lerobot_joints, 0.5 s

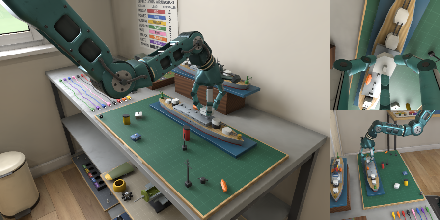R joints -4 27 78 -9 -67 -166, 598 20 103, 0 0 -100, -99 16 0, 39, tips 0 -28 152, 25 14 152, -24 14 153. Torso joints 771. Base. Camera 57 -527 491, 49 74 -46, 82 -57 -5
{"j1.pos": -4.1, "j2.pos": 27.4, "j3.pos": 78.0, "j4.pos": -9.3, "j5.pos": -66.7, "j6.pos": -166.0, "grip.pos": 26, "thumb_x.pos": 0.0, "thumb_y.pos": -27.5, "thumb_z.pos": 152.4, "index_x.pos": 24.8, "index_y.pos": 14.3, "index_z.pos": 152.0, "middle_x.pos": -23.5, "middle_y.pos": 13.6, "middle_z.pos": 152.5, "t1.pos": 771.0, "forward.pos": 0.0, "left.pos": 0.0, "turn_left.pos": 0.0}

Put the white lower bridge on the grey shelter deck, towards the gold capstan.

{"j1.pos": -4.2, "j2.pos": 27.1, "j3.pos": 76.3, "j4.pos": -9.8, "j5.pos": -64.5, "j6.pos": -165.4, "grip.pos": 16, "thumb_x.pos": 0.0, "thumb_y.pos": -26.1, "thumb_z.pos": 152.1, "index_x.pos": 21.8, "index_y.pos": 12.1, "index_z.pos": 151.1, "middle_x.pos": -19.8, "middle_y.pos": 11.7, "middle_z.pos": 151.2, "t1.pos": 771.0, "forward.pos": 0.0, "left.pos": 0.0, "turn_left.pos": 0.0}
